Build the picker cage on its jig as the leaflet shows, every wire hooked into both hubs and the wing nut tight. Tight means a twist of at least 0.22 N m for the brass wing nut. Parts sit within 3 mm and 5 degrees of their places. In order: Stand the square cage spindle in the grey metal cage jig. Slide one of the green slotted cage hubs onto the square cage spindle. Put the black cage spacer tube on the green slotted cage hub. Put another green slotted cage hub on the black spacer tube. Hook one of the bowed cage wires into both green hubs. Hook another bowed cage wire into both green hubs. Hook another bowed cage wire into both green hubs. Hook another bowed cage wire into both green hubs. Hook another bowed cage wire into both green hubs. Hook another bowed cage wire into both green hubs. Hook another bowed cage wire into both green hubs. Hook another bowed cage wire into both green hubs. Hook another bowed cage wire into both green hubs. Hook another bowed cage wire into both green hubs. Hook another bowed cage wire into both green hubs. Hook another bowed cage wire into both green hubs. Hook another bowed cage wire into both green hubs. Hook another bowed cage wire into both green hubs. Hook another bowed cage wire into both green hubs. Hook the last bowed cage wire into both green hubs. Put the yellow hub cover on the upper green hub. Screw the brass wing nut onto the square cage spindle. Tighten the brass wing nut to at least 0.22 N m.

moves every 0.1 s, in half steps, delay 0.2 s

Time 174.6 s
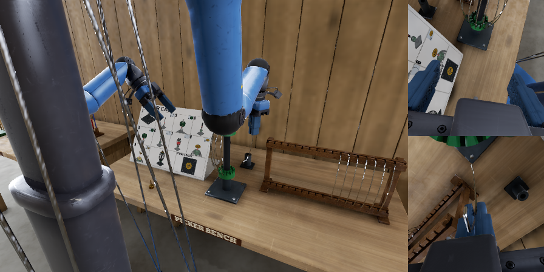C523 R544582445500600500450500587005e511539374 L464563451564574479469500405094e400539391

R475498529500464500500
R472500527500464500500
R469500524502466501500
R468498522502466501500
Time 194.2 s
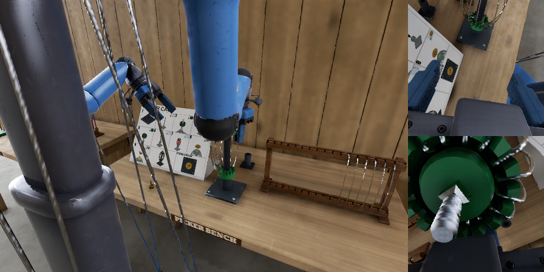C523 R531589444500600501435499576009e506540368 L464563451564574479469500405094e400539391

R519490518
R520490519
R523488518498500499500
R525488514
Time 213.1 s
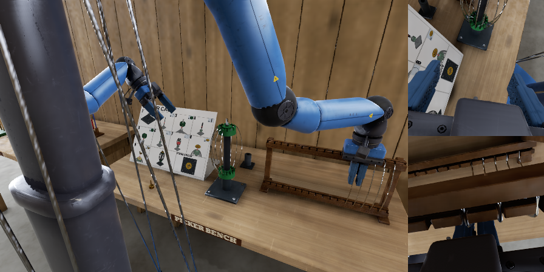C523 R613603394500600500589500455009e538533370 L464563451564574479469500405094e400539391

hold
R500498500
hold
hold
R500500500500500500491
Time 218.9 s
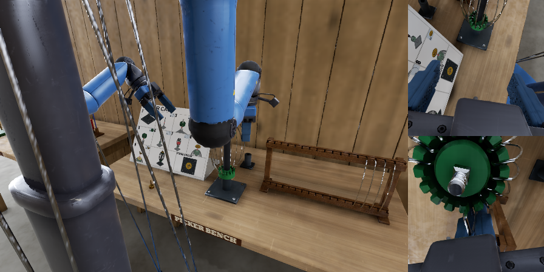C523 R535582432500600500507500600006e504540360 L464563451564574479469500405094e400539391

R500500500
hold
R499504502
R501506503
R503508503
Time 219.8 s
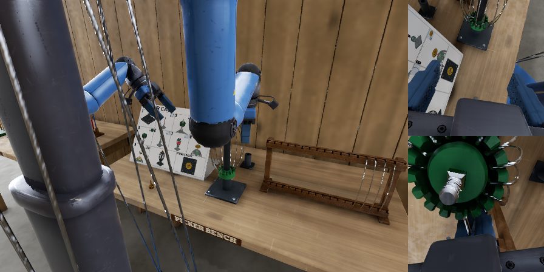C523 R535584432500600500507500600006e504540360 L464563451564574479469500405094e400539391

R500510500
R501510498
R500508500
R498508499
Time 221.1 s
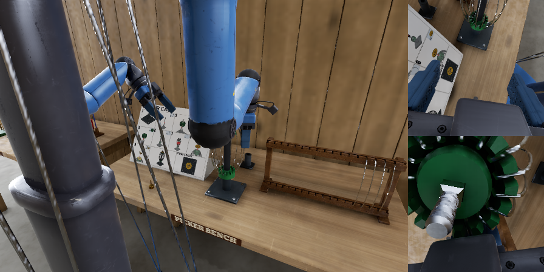C523 R535589432500600500507500600020e503540359 L464563451564574479469500405094e400539391

R504498500
R515494500
R524490499
R529490499
R529488497
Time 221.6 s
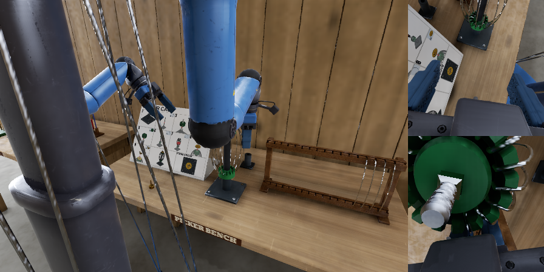C523 R536588432500600500507500600010e504540360 L464563451564574479469500405094e400539391

R531486493500502500500
R526488483500508500500
R513494468500518500500
R504498457500528500500
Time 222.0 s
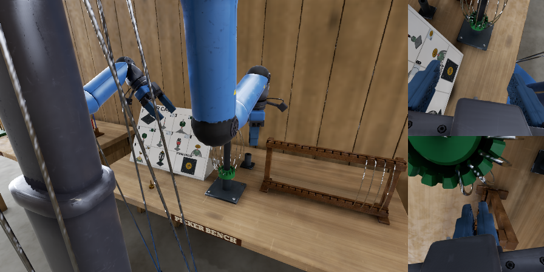C523 R543586431500600500508500600009e505540362 L464563451564574479469500405094e400539391

R507500451498534499500
R518502455498536499500
R533504461500536500500
R546508467500536500500
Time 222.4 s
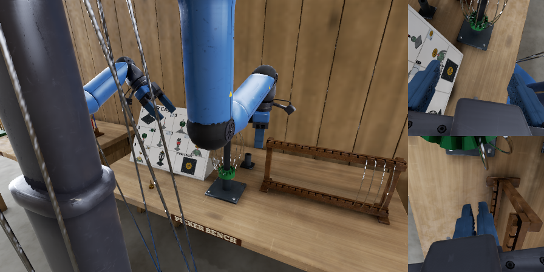C523 R545585423500600500527500596009e502540357 L464563451564574479469500405094e400539391

R551508469498536499500
R551506469498536499500
R549506468501536498500
R548506467501536498500
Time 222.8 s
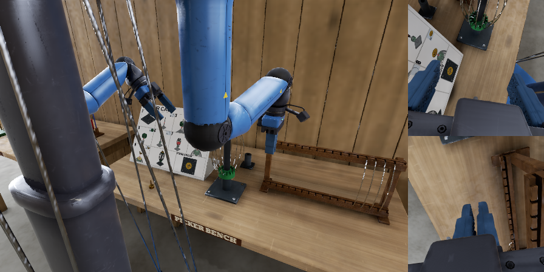C523 R555586415499600500553500585009e501540357 L464563451564574479469500405094e400539391

R546506467498536499500
R547508469498536499500
R551510471500536500500
R552510473500538500500
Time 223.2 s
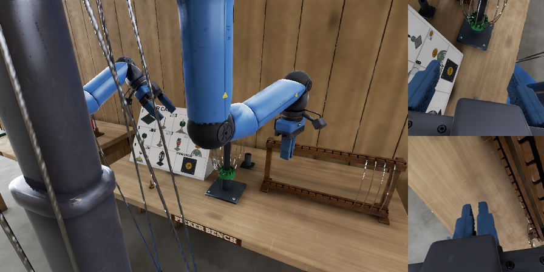C523 R565588407500600500574500567009e503540359 L464563451564574479469500405094e400539391

R552510473498538499500
R553510476498536499500
R554512478501536498500
R554514478501536498500
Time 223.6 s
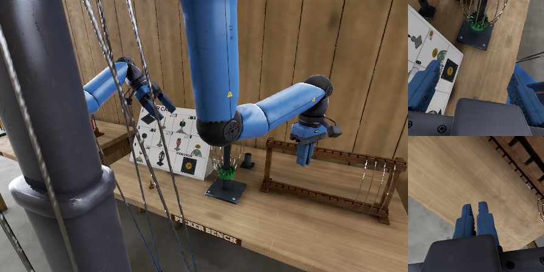C523 R577590401499600500591501542009e508540362 L464563451564574479469500405094e400539391

R552514478498536499500
R552514478498536499500
R552512478500536500500
R552512478500536500500
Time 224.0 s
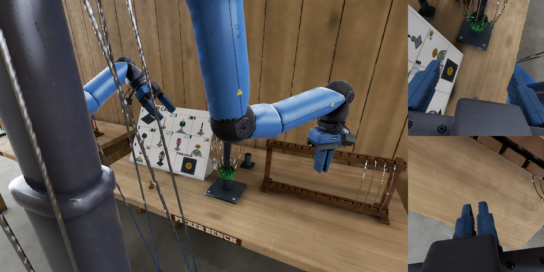C523 R589593396500600500599500515009e516539365 L464563451564574479469500405094e400539391

R553512476500536500500
R553512476501536498500
R553512476499536497500
R550510477498534499500
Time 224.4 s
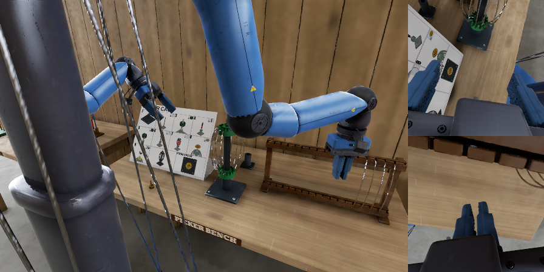C523 R601597391499600500599501487009e525537366 L464563451564574479469500405094e400539391

R544510481500532500500
R538512491500524500500
R529514507500514500500
R520514519501506498500
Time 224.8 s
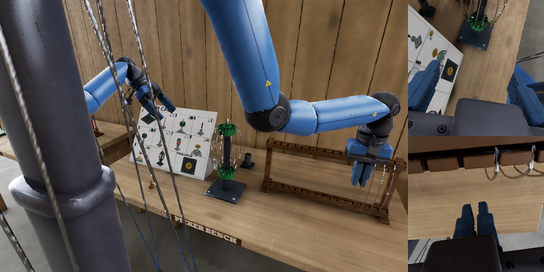C523 R612599386500600500592500461009e535534367 L464563451564574479469500405094e400539391

R515512521
R510510519
R509506516
R507504514
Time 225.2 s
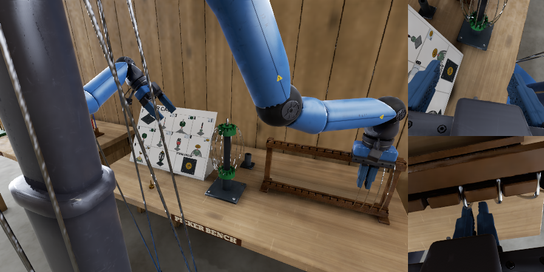C523 R617603389500600501589500455009e541532369 L464563451564574479469500405094e400539391

R506502511
R505500509
hold
hold
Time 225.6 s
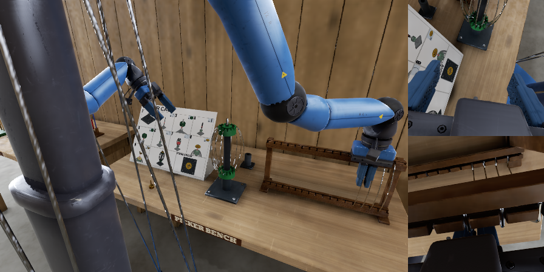C523 R619604392500600500589500455009e543530371 L464563451564574479469500405094e400539391

R498500499
hold
R500500500500500500491
hold
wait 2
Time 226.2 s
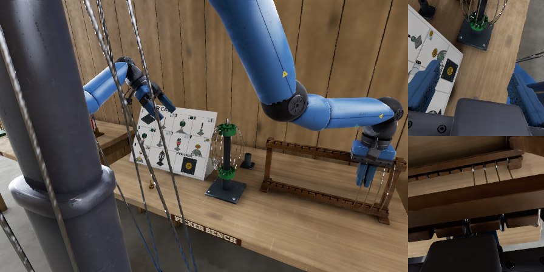C523 R619604393500600501589500455009e543530371 L464563451564574479469500405094e400539391

hold
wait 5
R498494499
R500486500
R500480500
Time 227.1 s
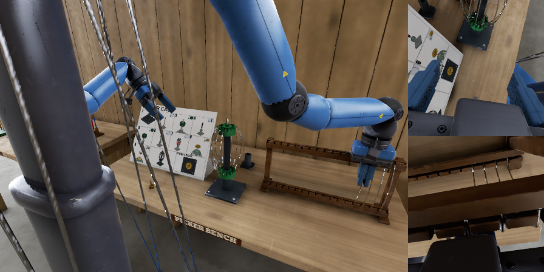C523 R619604393500600501589500455006e544530371 L464563451564574479469500405094e400539391

R500478500
R501480498
R500482500
R496486494
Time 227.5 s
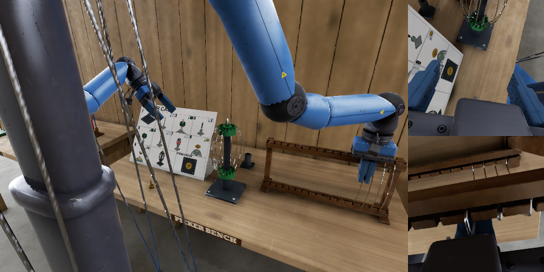C523 R619600393500600501589500455006e543531371 L464563451564574479469500405094e400539391

R491490484
R483490474500498500500
R468494472499492502500
R459494484500484500500
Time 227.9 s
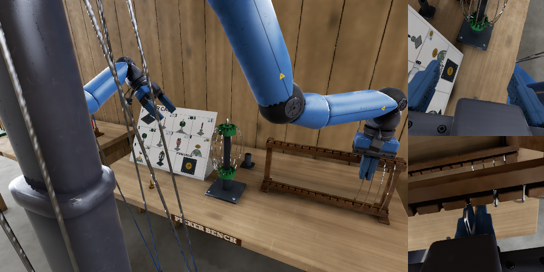C523 R618597391500600501589500455006e541531370 L464563451564574479469500405094e400539391

R451490504500474500500
R446488522500466500500
R444488527500464500500
R444488527499464502500
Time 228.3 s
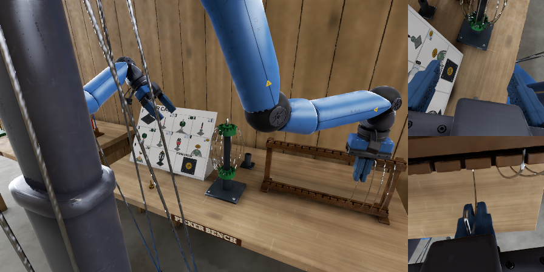C523 R610595388500600501594500467006e532535367 L464563451564574479469500405094e400539391

R446486528499464502500
R443486529500464500500
R441488528500464500500
R441488528500464500500
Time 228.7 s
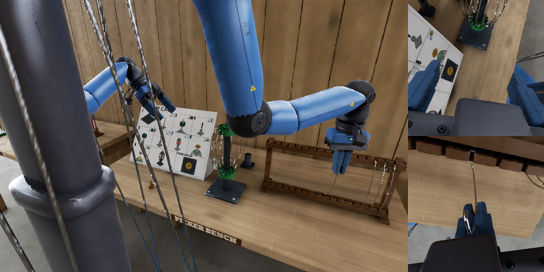C523 R597592394500600500600500494006e522538367 L464563451564574479469500405094e400539391

R446488528502464501500
R446486528501464503500
R446486528499464502500
R447486526500464500500
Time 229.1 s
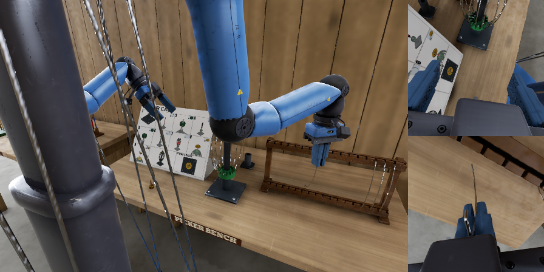C523 R584589400501600500597499523006e513540365 L464563451564574479469500405094e400539391

R447490526502464501500
R445490525502464501500
R443490525500464500500
R440490526500464500500
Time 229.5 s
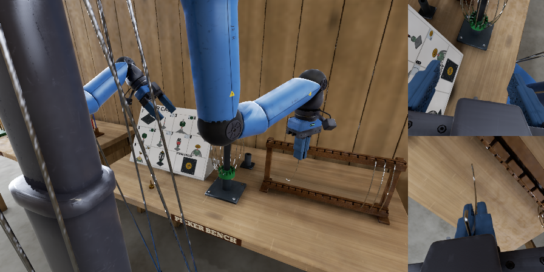C523 R572587406500600500587500549006e507540362 L464563451564574479469500405094e400539391

R441490528499464502500
R443490529499464502500
R446490528502464501500
R447492526502468501500
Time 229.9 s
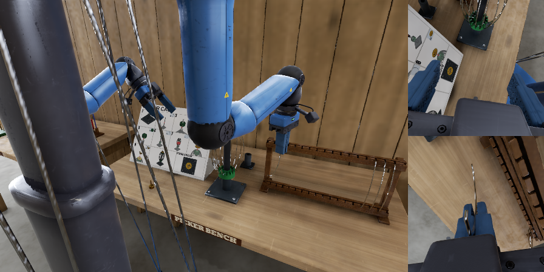C523 R559584412500600500570500571006e502540358 L464563451564574479469500405094e400539391

R443492529499470502500
R445494530499478502500
R453498526502490501500
R459502522502496501500
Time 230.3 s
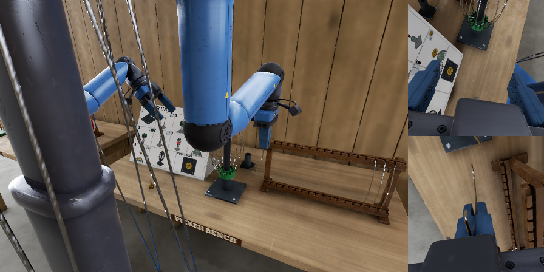C523 R547582419500600500549500587006e501540356 L464563451564574479469500405094e400539391

R462502519
R468500515
R474500511
R484500507
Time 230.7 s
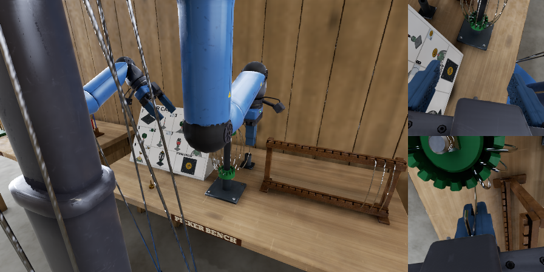C523 R537582424500600500545500589006e501540354 L464563451564574479469500405094e400539391

R494500504
hold
hold
hold
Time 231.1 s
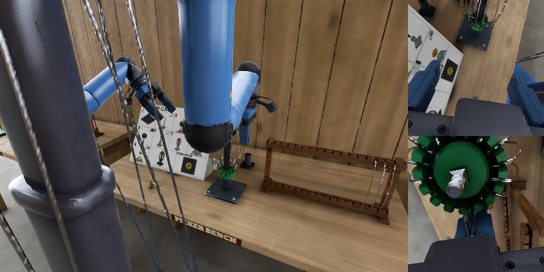C523 R533582426500600500545500589006e501540354 L464563451564574479469500405094e400539391

R498502499
R498506499
R498508499
R498510499
R498510499
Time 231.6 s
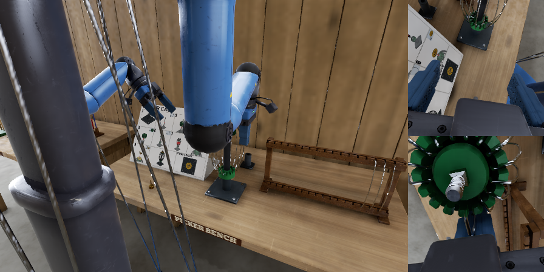C523 R533583426500600500545500589006e501540354 L464563451564574479469500405094e400539391

R498510499
R500510500
R500510500
R500508500
